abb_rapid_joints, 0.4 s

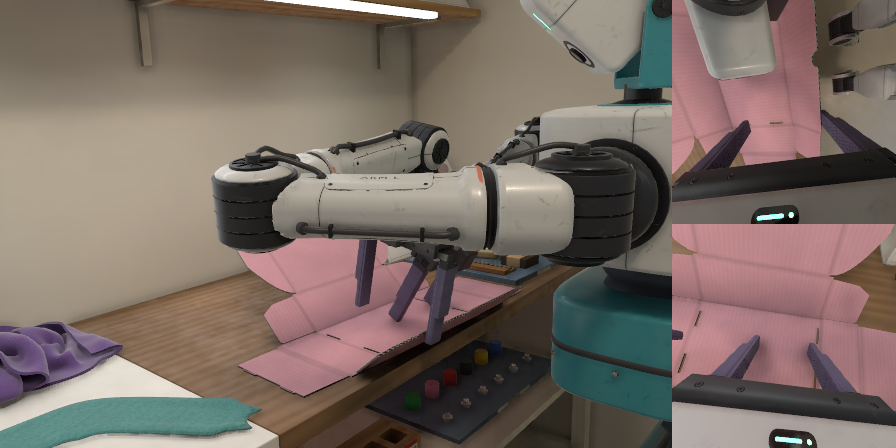R joints 92 20 -99 122 57 -91 107, 437 -39 19, 52 -2 -85, -4 -100 0, 89. L joints 91 37 -82 129 85 -96 -1, 363 111 61, 19 0 -98, -98 5 -19, 128. Torso joints 309. Base. Camera -168 806 380, 67 -72 -20, -74 -67 -4
T_ROB_R: MoveAbsJ [91.9,20.0,-98.6,122.3,57.0,-91.1,106.7], vmax, fine, tool0;
T_ROB_R: g_MoveTo 89.1;
T_ROB_L: MoveAbsJ [90.9,36.6,-82.1,129.0,85.0,-96.4,-1.4], vmax, fine, tool0;
T_ROB_L: g_MoveTo 128.0;
Set_torso [308.6];
Set_base [0.0,0.0,0.0];

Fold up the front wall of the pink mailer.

T_ROB_R: MoveAbsJ [90.2,20.3,-100.2,121.4,55.8,-89.1,105.9], vmax, fine, tool0;
T_ROB_L: MoveAbsJ [91.0,35.9,-81.3,122.2,87.8,-96.5,-6.8], vmax, fine, tool0;
Set_torso [313.7];
Set_base [0.1,0.0,0.0];
